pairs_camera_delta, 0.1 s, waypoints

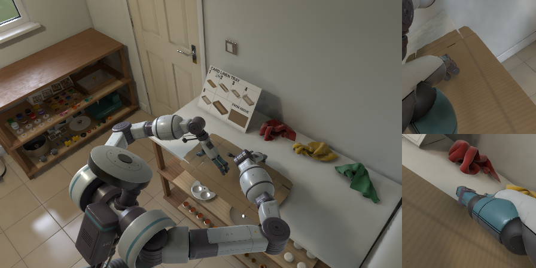R 305 201 1886, 11 67 73, 68 -58 44, 0, tips 83 118 99, 33 100 129, 6 105 138. L 58 176 1872, 6 70 71, -71 -47 52, 119, tips 22 45 130, 30 -160 131, 6 -160 132. Base. Camera 2293, -6 -71 -71

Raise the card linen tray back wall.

R: position x=+1 y=+0 z=+0 rotation rx=+0.6 ry=+0.2 rz=-0.3 thumb thumb_x=+1 thumb_y=+0 thumb_z=+0 index index_x=+0 index_y=+0 index_z=+1 | L: position x=+41 y=-33 z=+25 rotation rx=+1.6 ry=-1.1 rz=+0.6 grip=-1 thumb thumb_x=+0 thumb_y=-1 thumb_z=+0 index index_x=+0 index_y=+0 index_z=+0 middle middle_x=+0 middle_y=+1 middle_z=+0 | base forward=+0 left=+0 turn_left=+0.0
